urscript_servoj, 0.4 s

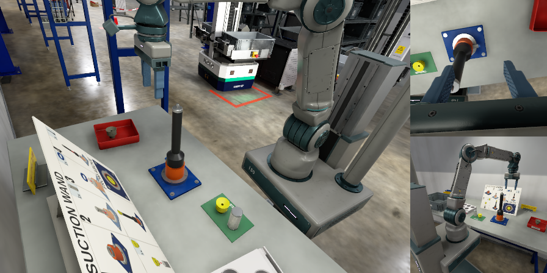R joints -8 17 -38 84 11 82 144, 510 -181 315, 1 -1 -100, 9 -100 1, 66. Torso joints 445. Base. Camera 674 352 569, -44 -68 -59, -87 47 11
servoj([-0.1315, 0.3028, -0.6698, 1.4707, 0.1859, 1.4243, 2.5096])
rq_move(102)
set_torso([0.445])
set_base([0.000, 0.000, 0.0000])

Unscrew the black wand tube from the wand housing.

servoj([-0.3113, 0.1084, -0.6904, 1.6990, 0.0668, 1.3551, 2.9424])
set_base([0.000, 0.000, 0.0002])
